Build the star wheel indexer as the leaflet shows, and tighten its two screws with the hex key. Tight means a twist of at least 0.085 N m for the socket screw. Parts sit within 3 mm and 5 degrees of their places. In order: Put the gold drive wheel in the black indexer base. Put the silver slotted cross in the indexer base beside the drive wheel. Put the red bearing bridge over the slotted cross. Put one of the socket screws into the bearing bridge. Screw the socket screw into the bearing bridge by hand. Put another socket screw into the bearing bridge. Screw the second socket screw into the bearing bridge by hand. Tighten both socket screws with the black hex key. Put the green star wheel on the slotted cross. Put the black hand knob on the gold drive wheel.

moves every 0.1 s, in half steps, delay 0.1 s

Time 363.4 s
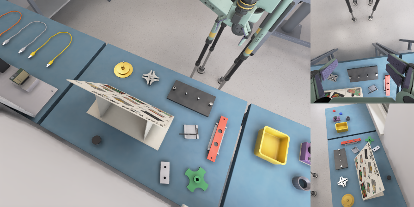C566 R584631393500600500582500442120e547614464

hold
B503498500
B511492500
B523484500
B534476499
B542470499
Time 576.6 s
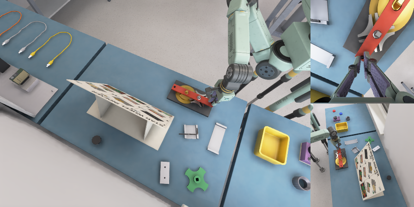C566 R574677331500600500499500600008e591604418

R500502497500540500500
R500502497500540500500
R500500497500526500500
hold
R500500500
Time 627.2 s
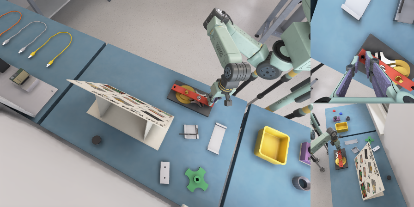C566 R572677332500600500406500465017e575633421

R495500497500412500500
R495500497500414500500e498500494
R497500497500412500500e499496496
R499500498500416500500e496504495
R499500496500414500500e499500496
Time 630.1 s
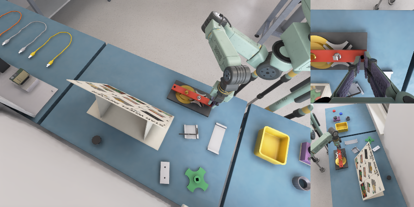C566 R572677329500600500589500455009e573635417

R498500501501510502500
R498500501501526502500
R497500503500536500500
R497502503500540500500
R496502501500540500500
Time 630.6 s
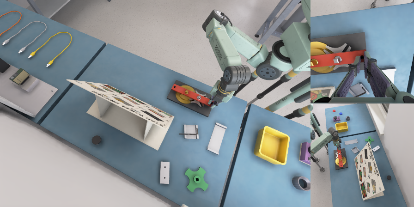C566 R572677329500600500579500439008e574632418

R497502503500540500500
R497502503498540501500
R497502503501540502500
R497500503501540502500
R497500503501542502500
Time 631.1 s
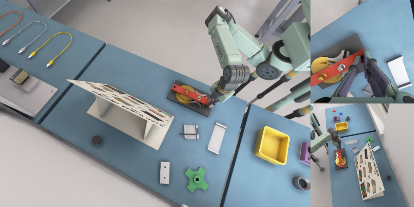C566 R572677330500600500551500414008e576628419

R497502503500542500500
R497502503500542500500
R497502503500540500500
R497502503501540502500
R497502503501540502500
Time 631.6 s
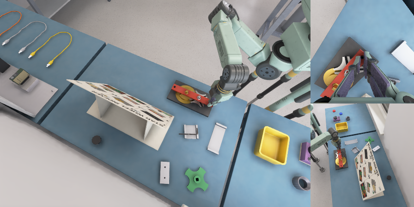C566 R572677330501600500516500401008e579623420

R498500504501540502500
R498502504500540500500
R498502504500540500500
R498502504501542502500
R498500504501542502500
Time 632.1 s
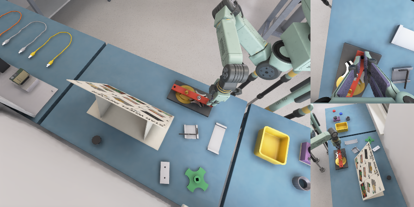C566 R572677331501600500479500402008e583618421

R498500504501540502500
R498502504501540502500
R498502504501540502500
R498502504500540500500
R498502504500542500500
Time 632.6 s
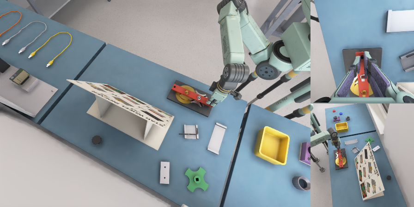C566 R572677331500600500445500417008e586613421

R498502504501540502500
R499502506501542502500
R501502504501540502500
R501502504501542502500
R500500503503542500500
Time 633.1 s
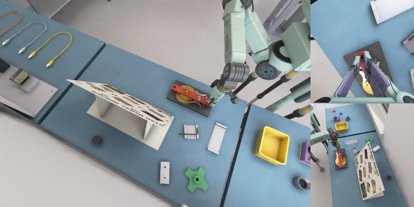C566 R572677332500600500418500443008e590607420

R500502503502540499500
R501502504500540500500
R501502504501542502500
R501500504501540502500
R501500504500540500500
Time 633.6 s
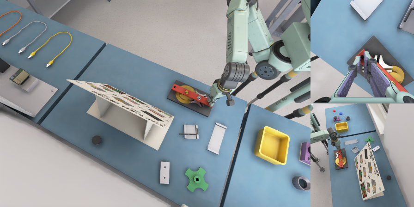C566 R572677332500600500403500477008e592605420

R500502503502540499500
R503502503503542500500
R503502503501540502500
R501502504500540500500
R501502502502542499500
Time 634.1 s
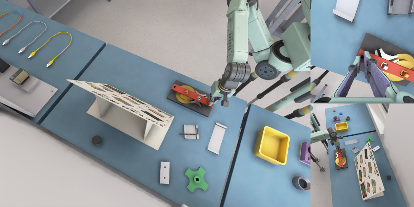C566 R573677332500600499401500514008e592605420

R501502502503542500500
R503502503501540502500
R501500502500534500500
R500500500500496500500
hold
